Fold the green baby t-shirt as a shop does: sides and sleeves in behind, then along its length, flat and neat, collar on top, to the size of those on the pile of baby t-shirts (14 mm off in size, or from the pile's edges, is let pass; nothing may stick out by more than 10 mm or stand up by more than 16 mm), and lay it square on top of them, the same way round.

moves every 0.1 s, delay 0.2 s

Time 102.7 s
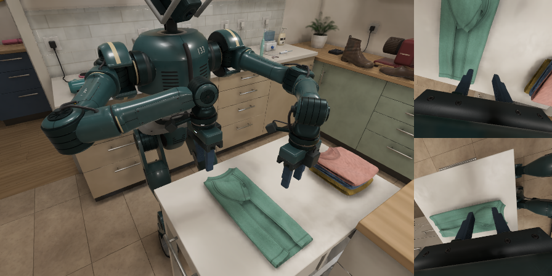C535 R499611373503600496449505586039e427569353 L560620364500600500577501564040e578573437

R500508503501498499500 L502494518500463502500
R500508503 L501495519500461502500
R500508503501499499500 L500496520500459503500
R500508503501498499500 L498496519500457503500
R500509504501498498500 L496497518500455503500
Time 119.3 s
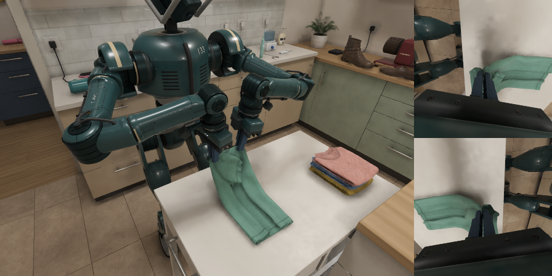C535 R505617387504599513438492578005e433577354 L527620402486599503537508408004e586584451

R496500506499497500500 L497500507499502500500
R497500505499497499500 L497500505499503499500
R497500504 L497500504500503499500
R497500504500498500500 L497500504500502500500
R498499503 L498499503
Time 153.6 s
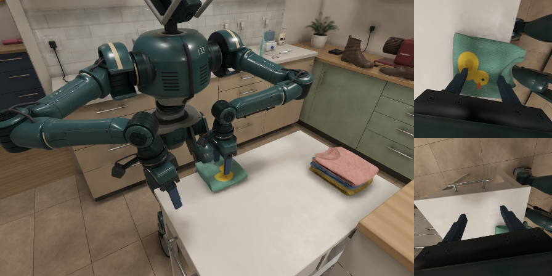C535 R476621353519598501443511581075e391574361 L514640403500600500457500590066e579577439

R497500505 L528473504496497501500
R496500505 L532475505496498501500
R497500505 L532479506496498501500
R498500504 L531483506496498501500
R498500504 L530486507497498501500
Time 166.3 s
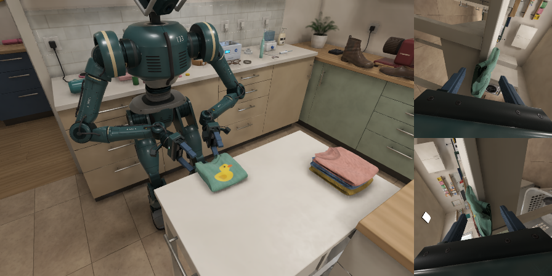C535 R488647414569522431484597516075e375630445 L514651430525522406506402479075e540630545

R511499491498500497500 L504500488496500499500
R509499491497500498500 L504500489497500499500
R508498493498500498500 L504499491498500499500
R506499495499500499500 L503499493498500499500
R503500497 L501500496
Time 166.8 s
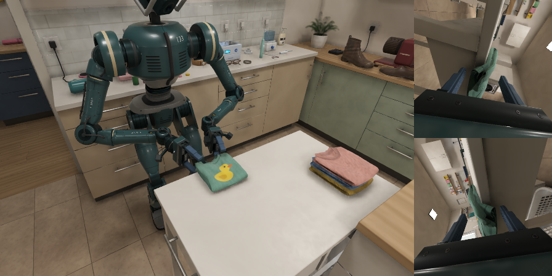C535 R493646409570515430489599511075e380631445 L516650424526515405504401485075e538632541

hold
hold
hold
R501499499499499498500 L501500499499500500500
R502499498497499497500 L502500498497500499500
R502499498497500497500 L502500498497500499500
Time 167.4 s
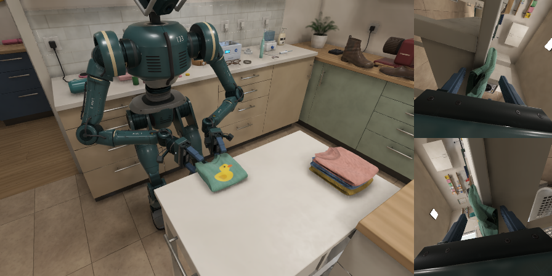C535 R494646408570515430490599510075e381632444 L516650422526514404504401487075e538632539

R502499498498500497500 L501499498497500499500
hold
hold
hold
R500499500499500500491 L500500500500500500491
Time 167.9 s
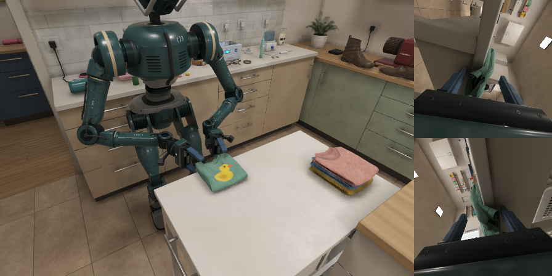C535 R495646407571509430494600506075e382632445 L517650421526509404502400491075e537632539

hold
R500500500500500500500
hold
R500500500500500500490 L500500501500500500490
hold
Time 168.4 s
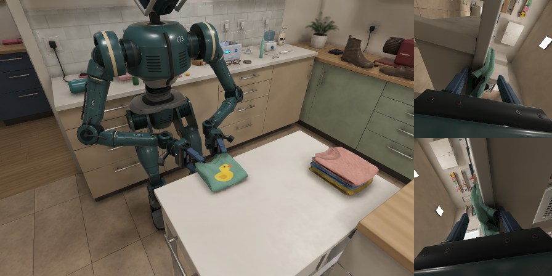C535 R495645407571508430494600506066e382632445 L517650421526509404502400491066e537632539

R499500501
hold
R500500500500500500490 L500499500500500500490
R500499500
hold
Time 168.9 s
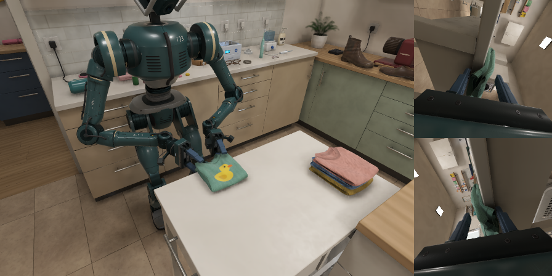C535 R495645407571508430494600506052e381632445 L517650422526509404502400491053e537632539

hold
hold
R499500500500500500490 L500496501499500500488
R499500501
hold
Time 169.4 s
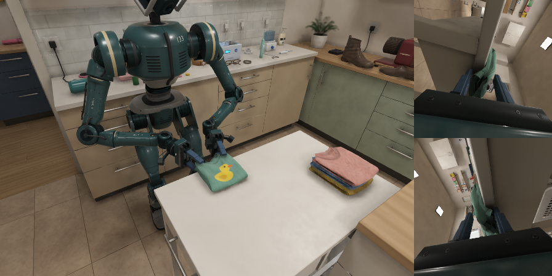C535 R495645407571508430494600506037e381632445 L517652422526511404503401490041e537632539

hold
R500499501500500500490 L500492501498499498490
L500492501497499498490
L500489501497500498494
R499499501 L500489501497500499500
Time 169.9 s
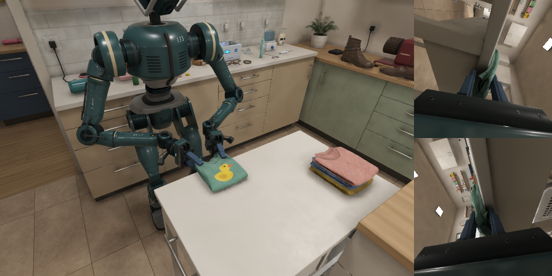C535 R495645407571509430494600506026e381632445 L517653422526512404504401489033e537632539

R499499501500500500490 L500488501497500499490
R499499501500500500490 L500488502496499498490
R499499502 L500486502496499497490
hold
R499499502499500500494 L500486502496500498490
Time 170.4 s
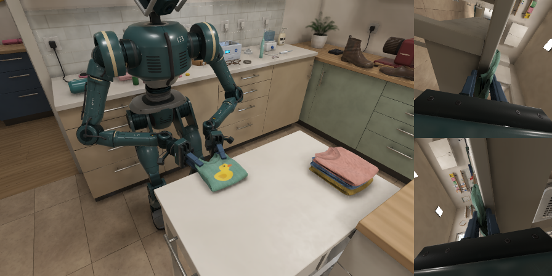C535 R495645407571509430494600506016e381632445 L517653422526512404504401488028e537632539

hold
hold
hold
R499499501500500499494
R499499501500500499494
R499499502500500500500
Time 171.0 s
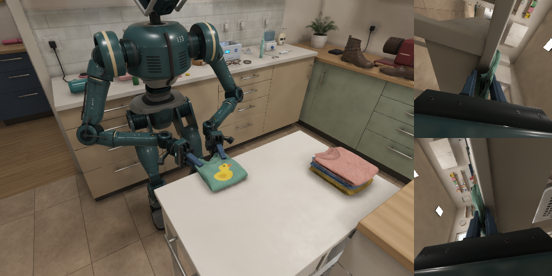C535 R495645407571508430494600506011e381632445 L517653422525513404505401488028e537632540

hold
hold
hold
hold
hold
R499498501
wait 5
R498498502
R498498503
hold
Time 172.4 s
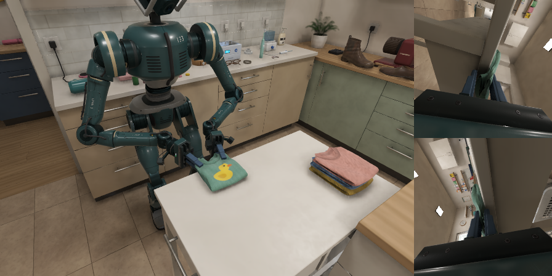C535 R495645407571508430494600506008e381632445 L517653422525513404505401488028e537632540

hold
hold
L499489502496499497514
L499491502496499497524
L499492502
hold
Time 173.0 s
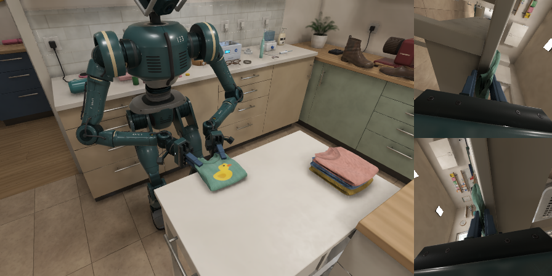C535 R495645407571508430494600506008e381632445 L517653422525512404504401488028e537632540

L500503501
L500502501
L499501502
L499501502
L499500502e503498500
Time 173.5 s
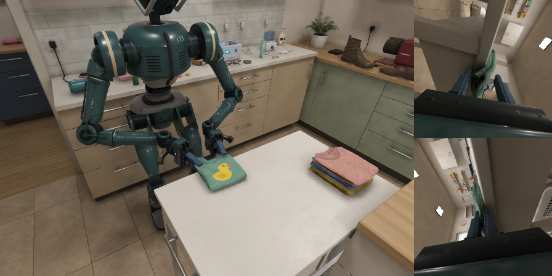C535 R494645408571508430494600506008e381632445 L517651422526509404502400492052e536633540

L499500502
hold
hold
L500498500500500500496
L500496500500500500490
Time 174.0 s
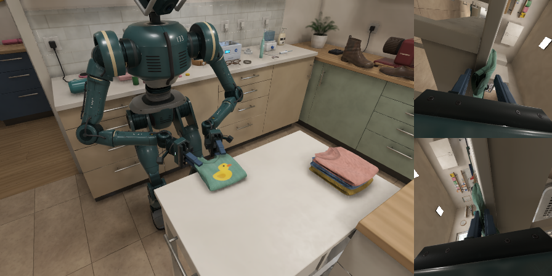C535 R494645408571508430494600506008e381632445 L516651423526509404502400492052e537632540

L500495500
L500495500500500500492
L500496500
L500496500
hold
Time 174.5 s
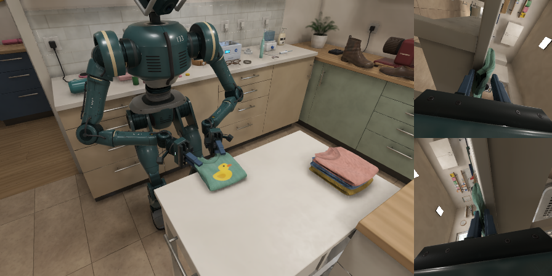C535 R494645408571508430494600506008e381632445 L516649423526509404502400492034e537632540

hold
hold
L500500500500500500491
hold
L500499501
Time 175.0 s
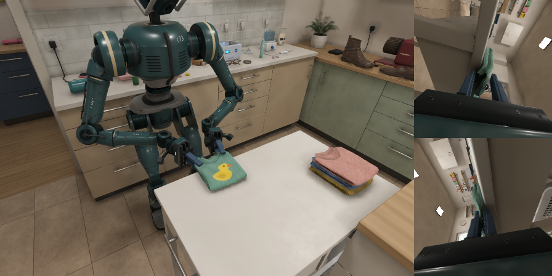C535 R494645408571508430494600506008e381632445 L516649423526509404502400492034e537632540

hold
L500500500500500500490
L500501500
L499502500500500500492
L500503500500500500493
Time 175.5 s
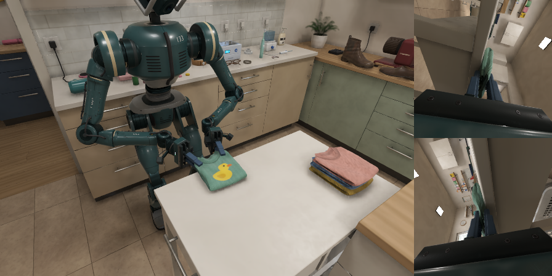C535 R494645408571508430494600506008e381632445 L516649423526509404503400492015e538632540

L500502500
hold
hold
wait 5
R500498500501500501500 L500498500501500501500
R500496499502500501500 L500496500502500501500
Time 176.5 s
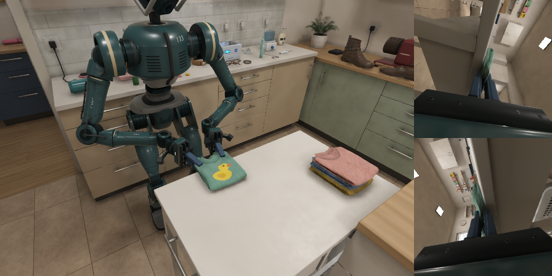C535 R494645408571508430494600506008e381632445 L516649423526509404503400492008e537632540

R500494498503500501500 L501493500503500501500
R501492498503500502500 L501492499503500502500
R501490498504500503500 L501490498504500502500
R501489498504500503500 L501490498504500502500
R501489498505500503500 L501488498505500502500
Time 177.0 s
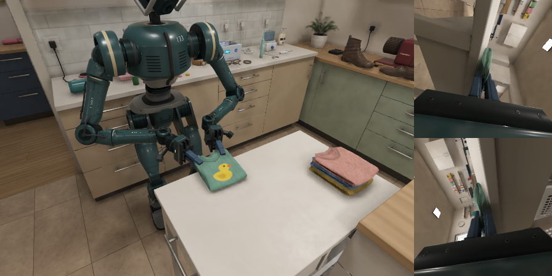C535 R495642407571513430492599510008e381631444 L516647423526514404505401487008e539631540

R502487497505500503500 L501486498505500503500
R502485496506501504500 L502485497506500504500
R502485495508501505500 L502485496507501505500
R504484494509500505500e510490480 L503484495508501505500
R504483493509500505500 L503483494509500505500
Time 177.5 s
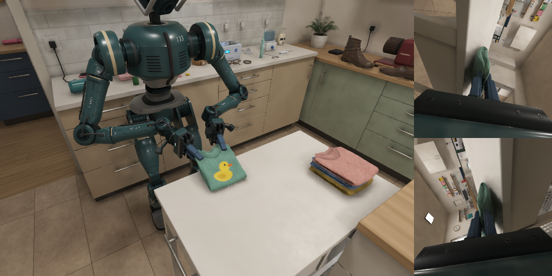C535 R495635406569524432486597520008e382629439 L517640421525525406511403477008e543629536

R504482492509500506500 L504481493510500505500
R505481492510500507500 L504480492510501506500
R506480491510500506500 L505480491510501506500
R506480490510500506500 L505481491510500506500
R506480489510500506500 L505480490510500506500
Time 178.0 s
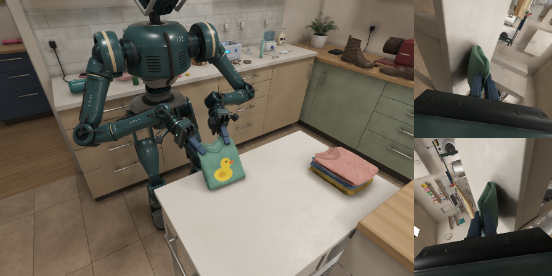C535 R498625402566543438476590536008e389623428 L520630418521543412520410461008e549624526

R507480489510500506500 L506480489509500505500
R507481489509500506500 L507480489509500505500
R507480488508500505500 L507481489509500505500
R507480488508500505500 L507481488508501505500
R507480488508501505500 L507480488507501505500
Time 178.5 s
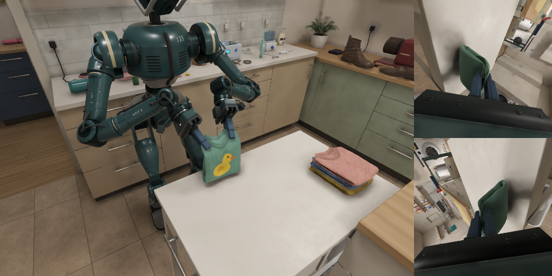C535 R501614396561559447467580551008e399615419 L523619412517559421529421446008e553616512

R507481489508501505500 L506481490507500504500
R506481490507500505500 L505481491507500504500
R504481492506500504500 L504482492506500503500
R504482494504500502500 L504482494505500502500
R503484494504500502500 L503483495504500502500
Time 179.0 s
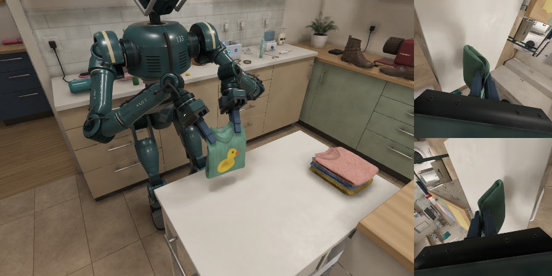C535 R504604390555571456461569562008e410606413 L526608406511571430535431436008e554607500

R503485495503500502500 L503484495503500502500
R502486496503500502500 L503486496502500502500
R502487497 L502488497502500501500
R501489497502500501500 L501490498502500501500
R501492498502500501500 L501492498502500501500
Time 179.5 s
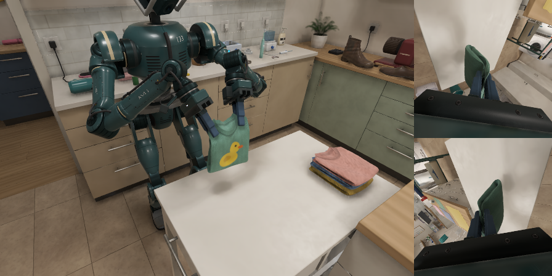C535 R506595388553575461459563566008e416599410 L528600403508575435537437432008e554601493

R501495499 L501495499
hold
hold
hold
hold
R500501499
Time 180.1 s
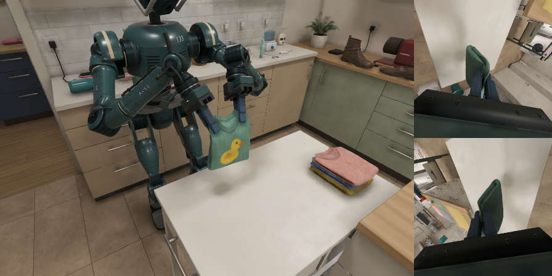C535 R506592387552576462459562567008e418596409 L528597403508577436537438431008e553598491

hold
R500501499
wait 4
B501501500
B502504500
B504508500
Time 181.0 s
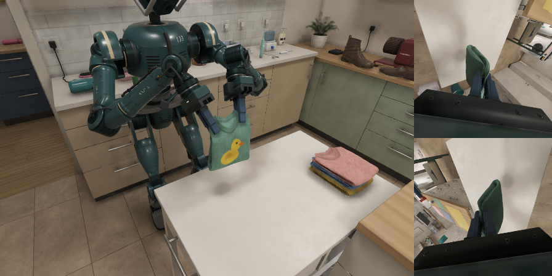C535 R506593387552576462459562567008e418597409 L528597403508577436537438431008e553598491

B505512500
B506516500
B507519500
B508521500
B509524500
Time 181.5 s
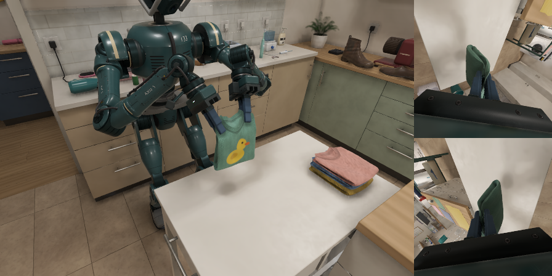C535 R512593387552576462459562567008e423597410 L533597403508577436537438431008e559598491

B510527500
B511529500
B512531499
B513533499
B514536500
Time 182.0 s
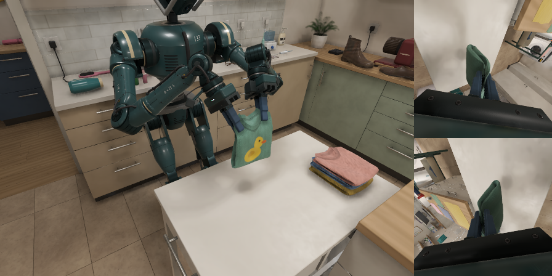C535 R526593390552576462459562567008e437597412 L547597406508577436537438431008e573598494

B515537500
B515538500
B515539500
B515540500
B515539500
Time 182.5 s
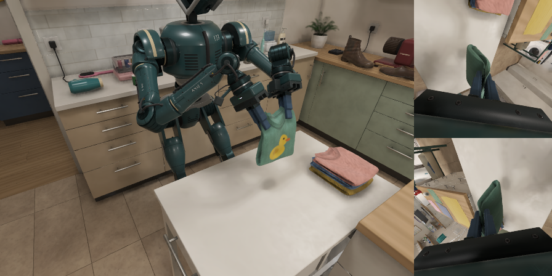C535 R548593393552576462459562567008e462597416 L570597409508577436537438431008e598598497

B515539499
B515539499
B515539500
B515538500
B514536500
